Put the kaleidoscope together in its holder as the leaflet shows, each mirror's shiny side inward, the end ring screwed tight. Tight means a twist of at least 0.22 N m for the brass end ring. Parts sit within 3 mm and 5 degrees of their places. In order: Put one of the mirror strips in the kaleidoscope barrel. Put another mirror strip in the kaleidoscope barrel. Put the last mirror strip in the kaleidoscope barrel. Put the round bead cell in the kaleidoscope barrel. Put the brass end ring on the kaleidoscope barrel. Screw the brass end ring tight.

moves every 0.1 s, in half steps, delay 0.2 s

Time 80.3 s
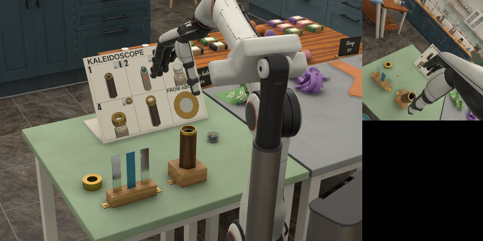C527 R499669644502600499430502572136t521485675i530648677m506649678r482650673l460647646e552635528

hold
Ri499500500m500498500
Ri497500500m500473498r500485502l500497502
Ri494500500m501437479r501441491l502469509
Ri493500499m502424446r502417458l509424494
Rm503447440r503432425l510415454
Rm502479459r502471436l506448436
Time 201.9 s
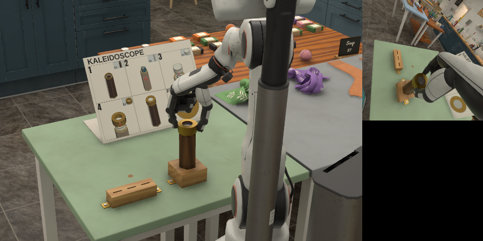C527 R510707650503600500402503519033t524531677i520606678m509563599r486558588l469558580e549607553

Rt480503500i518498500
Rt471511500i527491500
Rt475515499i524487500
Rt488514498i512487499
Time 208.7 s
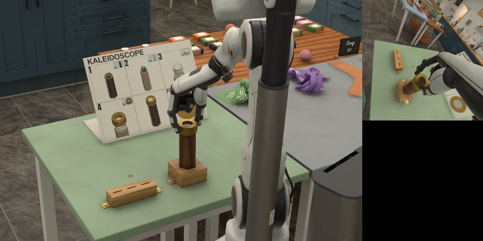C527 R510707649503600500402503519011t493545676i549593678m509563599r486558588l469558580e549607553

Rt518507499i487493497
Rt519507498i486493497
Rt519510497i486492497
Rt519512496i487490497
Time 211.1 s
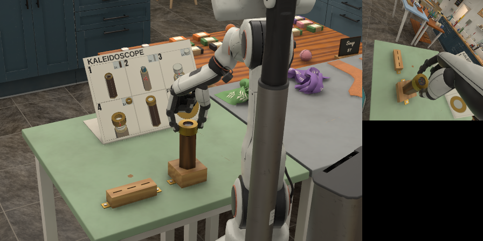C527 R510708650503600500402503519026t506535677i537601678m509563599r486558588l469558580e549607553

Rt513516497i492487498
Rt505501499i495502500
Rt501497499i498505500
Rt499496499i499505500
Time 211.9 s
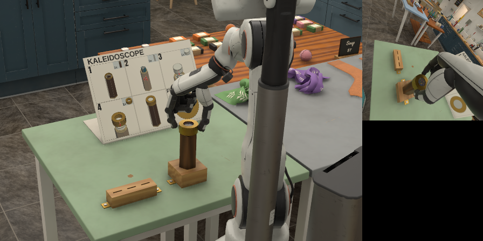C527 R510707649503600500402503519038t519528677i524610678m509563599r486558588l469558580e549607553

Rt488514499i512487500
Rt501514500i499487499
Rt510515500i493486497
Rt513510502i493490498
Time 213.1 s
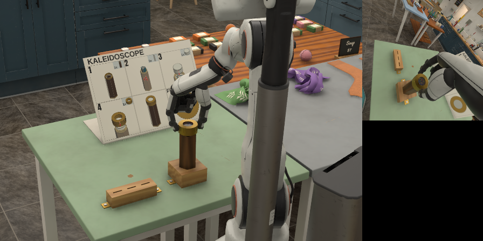C527 R510708650503600500402503519028t508534677i534602678m509563599r486558588l469558580e549607553

Rt508501499i494501500
Rt503499499i497503500
Rt501497499i499505500
Rt496497500i502504500
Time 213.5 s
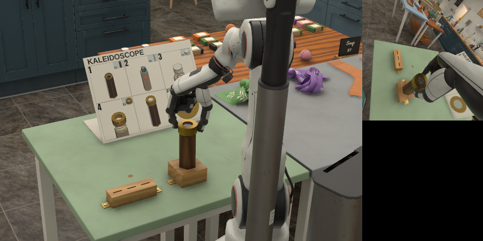C527 R510708650502600500402502519033t524531677i520606678m509563599r486558588l469558580e549607553

Rt485500500i513500500
Rt474508500i524493500
Rt473514499i527487500
Rt482515499i517487500
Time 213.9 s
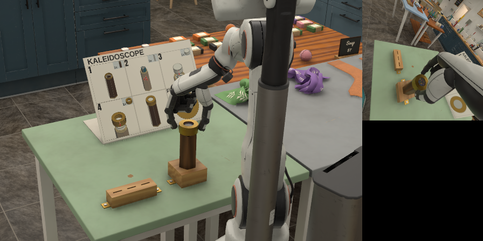C527 R510708649503600500402503519038t518527677i525610678m509563599r486558588l469558580e549607553

Rt496514499i504488499
Rt507514500i494487498
Rt512515500i492487497
Rt513508502i493490498
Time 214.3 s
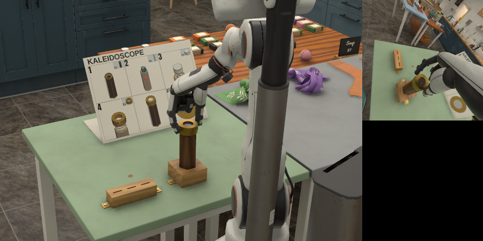C527 R510707650503600500402503519013t491544676i550593678m509563599r486558588l469558580e549607553

Rt514507501i492491497
Rt515506500i489493497
Rt516506499i487494497
Rt518507498i486493497
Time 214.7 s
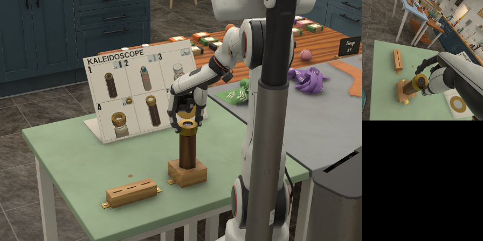C527 R510707650503600500402503519015t496543677i547595678m509563599r486558588l469558580e549607553

Rt519509497i486492497
Rt520512497i487491498
Rt517514497i488489498
Rt513516496
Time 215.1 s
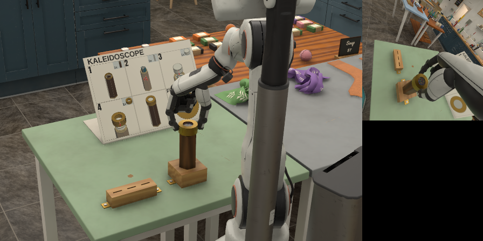C527 R510708650503600500402503519029t511533677i531603678m509563599r486558588l469558580e549607553

Rt505500499i496502500
Rt502497499i499505500
Rt499496500
Rt490498500i509502500
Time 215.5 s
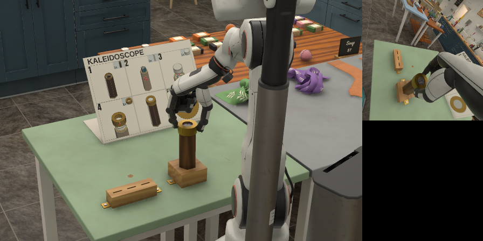C527 R510708650502600501402502519033t524531677i520606678m509563599r486558588l469558580e549607553

Rt478504500i521496500
Rt471512500i527489500
Rt477515499i522487500
Rt490514498i509488499
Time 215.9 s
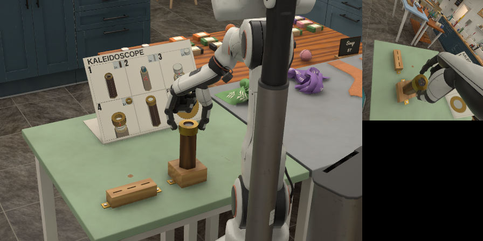C527 R510707649503600500402503519034t507530677i536607678m509563599r486558588l469558580e549607553

Rt504514499i498487498
Rt511515500i492486497
Rt513509502i492490498
Ri492491498
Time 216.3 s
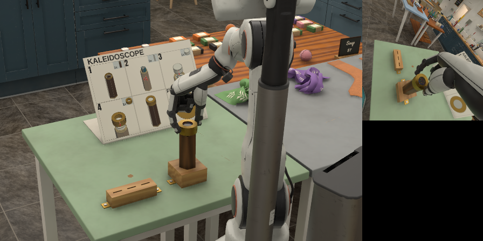C527 R510708650503600500402503519012t492545676i550593678m509563599r486558588l469558580e549607553

Rt514507501i490492498
Rt516508499i489493497
Rt519507498i487493497
Rt519508497i486493497
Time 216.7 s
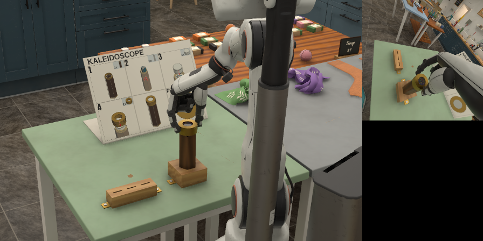C527 R510707650503600500402503519018t497541678i545596678m509563599r486558588l469558580e549607553

Rt519511497i486491498
Rt517514496i487490497
Rt514515496i491488498
Rt507501499i494502500
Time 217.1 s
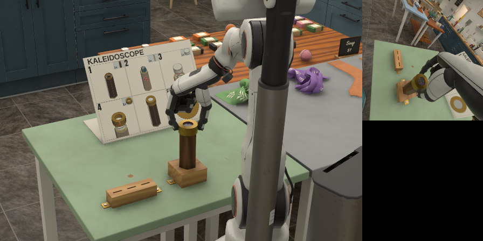C527 R510708650503600500402502519030t515532678i528603678m509563599r486558588l469558580e549607553

R501498498t502498499i497504500
Rt501496500i499505500
Rt494497500i504503500
Rt483501500i516499500
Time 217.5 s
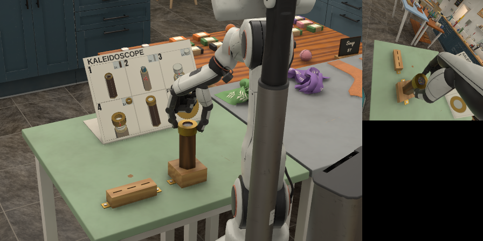C527 R510708650502600500402502519034t524530677i520607678m509563599r486558588l469558580e549607553

Rt473509500i526492500
Rt473515499i526487500
Rt484515499i514487500
Rt499514499i502488499
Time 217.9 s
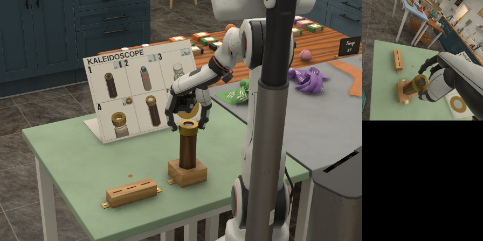C527 R510708649503600500402503519030t501532677i542605678m509563599r486558588l469558580e549607553

Rt509514501i493487498
Rt511514501i492487497
Rt512508502i492491498
Rt514507501i491492498
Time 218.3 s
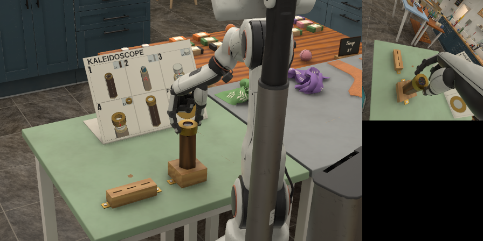C527 R510708650503600500402503519012t492545676i549593678m509563599r486558588l469558580e549607553

Rt516506500i489493497
Rt518506499i487493497
Rt519508498i486493497
Rt520510497i486492497
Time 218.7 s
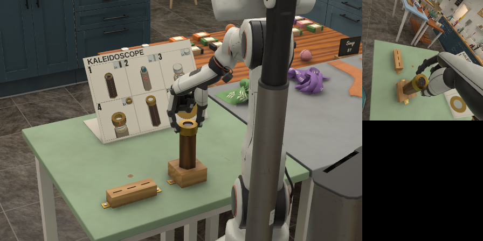C527 R510708649503600500402503519020t498539677i543597678m509563599r486558588l469558580e549607553

Rt519513496i487490497
Rt516515496i489488497
Rt512516496i494487498
Rt504500499i497503500
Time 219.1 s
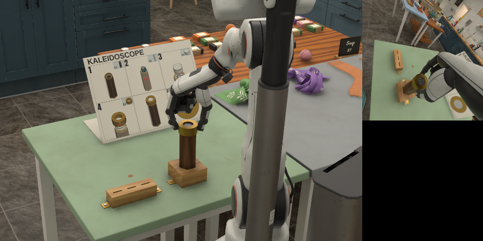C527 R510708650503600500402502519031t518532677i525604678m509563599r486558588l469558580e549607553

Rt500496499i499505500
Rt497496500i501505500
Rt487499500i511502500
Rt476506500i523495500
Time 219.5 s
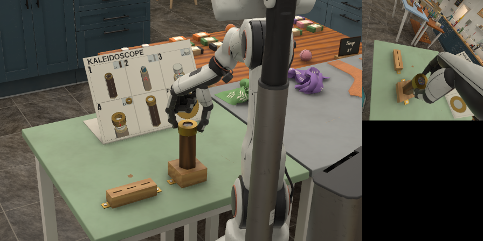C527 R510708650503600500402502519036t524529676i519608678m509563599r486558588l469558580e549607553

Rt471513500i527488500
Rt479515499i519486500
Rt494514498i507487499
Rt506514500i496487499
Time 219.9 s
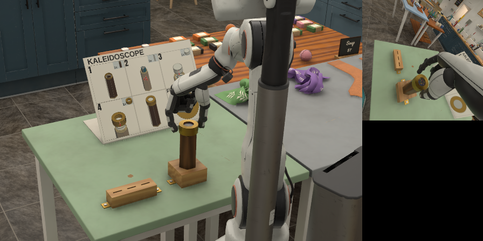C527 R510708649503600500402503519026t495535677i547601678m509563599r486558588l469558580e549607553

Rt511514501i492487498
Rt512509502i492490498
Rt513508501i492492498
Rt515507500i490493497
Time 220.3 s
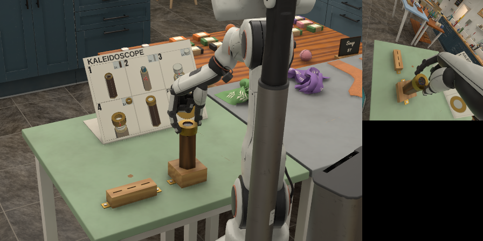C527 R510707650503600500402503519012t492544676i549592678m509563599r486558588l469558580e549607553

Rt517507499i488493497
Rt518507498i486493497
Rt520509497i486493497
Rt520512497i487491497
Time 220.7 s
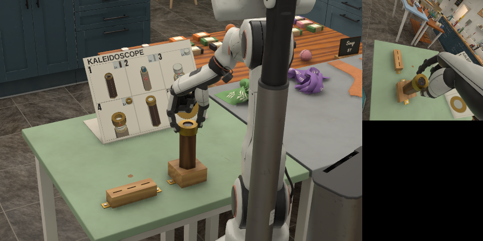C527 R510708649503600500402503519022t501538677i541598678m509563599r486558588l469558580e549607553

Rt518514496i488489497
Rt514516497i492487498
Rt506500499i495501500
Rt502497499i498504500
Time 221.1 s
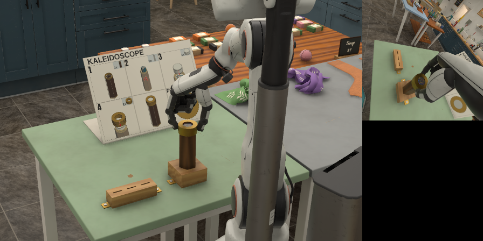C527 R510708650502600500402502519031t521532677i522605678m509563599r486558588l469558580e549607553

Rt500496499i499505500
Rt492498500i506503500
Rt480503500i518498500
Rt471511500i527491500
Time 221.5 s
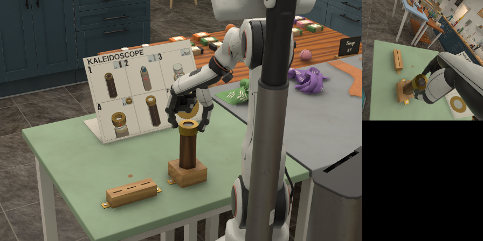C527 R510708649503600500402502519037t524528676i519609678m509563599r486558588l469558580e549607553

Rt475515499i524487500
Rt488514499i512487500
Rt502514500i500487499
Rt510515501i493486498
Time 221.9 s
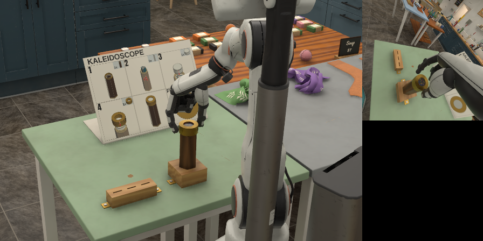C527 R510708649503600500402503519021t492539676i550599678m509563599r486558588l469558580e549607553

Rt513510502i492490498
hold
Rt514508501i491492498
Rt516507500i489493497
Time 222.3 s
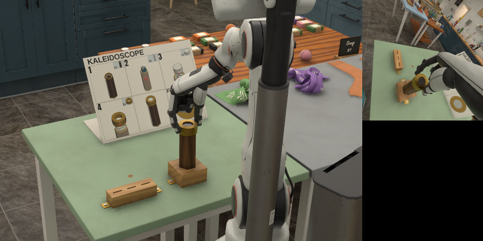C527 R510707650503600500402503519014t493543677i548593678m509563599r486558588l469558580e549607553

Rt518507498i487494496
Rt519508497i486493497
Rt520510496i486492497
Rt519513497i487490498
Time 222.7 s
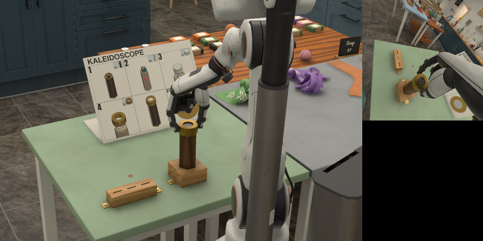C527 R510708649503600500402503519024t504536677i538600678m509563599r486558588l469558580e549607553

Rt516515497i490488498
Rt508501499i493501500
Rt505499499i497503500
Rt502497499i498505500
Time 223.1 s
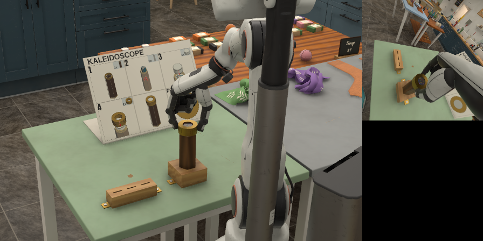C527 R510708650503600500402502518031t521532677i521605678m509563599r486558588l469558580e549607553

Rt497498500i502504500
Rt485500500i513501500
Rt474507500i524494500
Rt472514499i527487500
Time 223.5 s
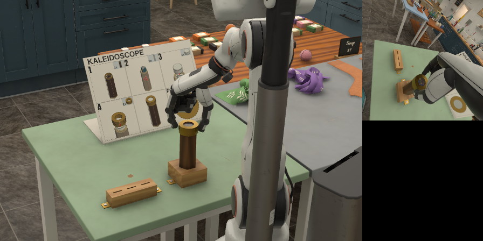C527 R510708649503600500402503519037t521528677i521610678m509563599r486558588l469558580e549607553

Rt482515499i517487500
Rt496514499i504487499
Rt507514500i494487498
Rt512514500i492487497
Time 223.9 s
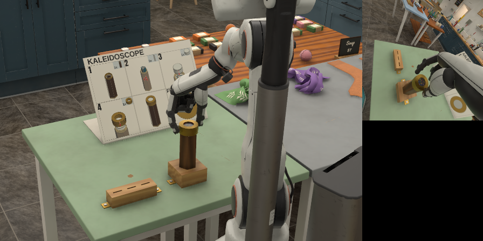C527 R510708649503600500402503519018t490541676i551596678m509563599r486558588l469558580e549607553

Rt513509502i493490498
Rt514507501i492491498
Rt515506500i490493497
Rt518506499i488494497
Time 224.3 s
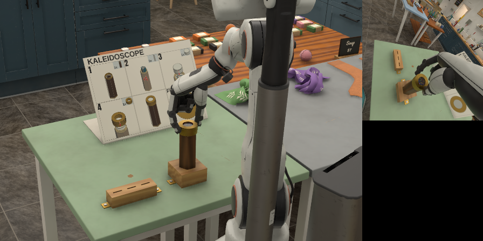C527 R510708650503600500402503519013t494544677i548593678m509563599r486558588l469558580e549607553

Rt520506498i486494497
Rt522508498i485494498
Rt523511498i486492498
Rt522513498i488490498
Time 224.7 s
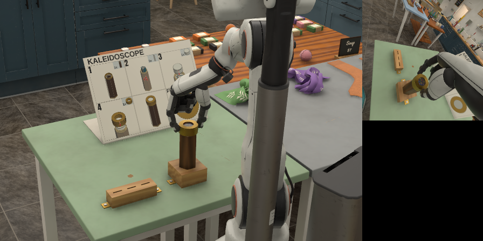C527 R510708650503600500402503518024t502536676i536600678m509563599r486558588l469558580e549607553

Rt519515497i492488498
Rt513499500i495503500
Rt511496500i497506500
Rt507497500i499506500
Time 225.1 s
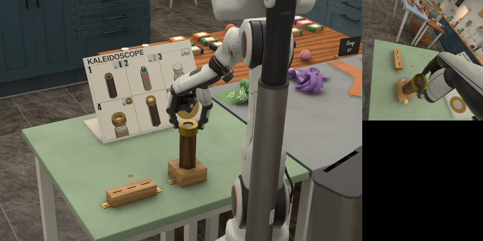C527 R510708650503600501402502518030t514532676i521604678m509563599r486558588l469558580e549607553

R499500497t492499500i508503500
Rt479504500i521497500
Rt471512500i527490500
Rt477515499i522487500
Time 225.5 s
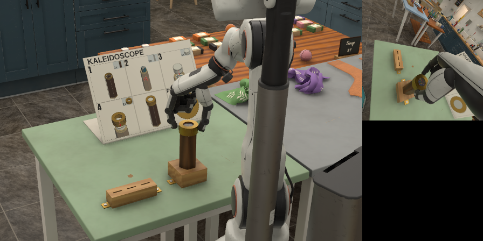C527 R510708649503600500402503518037t517528677i525609678m509563599r486558588l469558580e549607553

Rt491514498i509487499
Rt504514499i498487498
Rt511515500i492486497
Rt513509502i493490498
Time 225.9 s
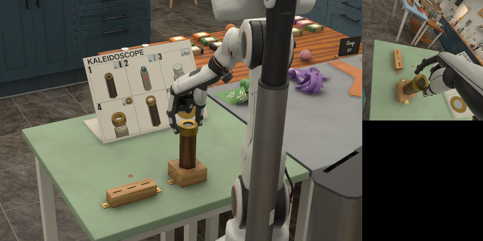C527 R510708650503600500402503519017t490541676i551596678m509563599r486558588l469558580e549607553

Ri492492498
Rt514507501i491493498
Rt517507499i489494497
Rt521506498i487495497
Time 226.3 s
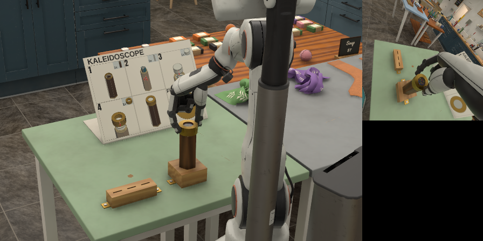C527 R510708650503600500402503518014t493543677i547593678m509563599r486558588l469558580e549607553

Rt523506498i485495497
Rt524508499i485493498
Rt525509499i487491498
Rt524510499i492490499
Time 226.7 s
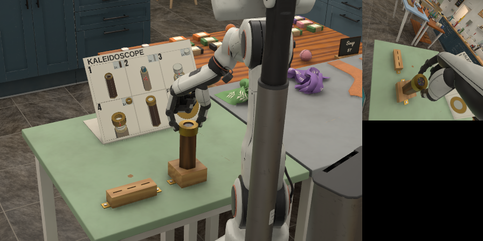C527 R510708650503600500402502518023t501538675i533601678m509563599r486558588l469558580e549607553

Rt518509499i496490499
Rt516503500i498497500
Rt515494501i498505500
Rt511493501i499507500
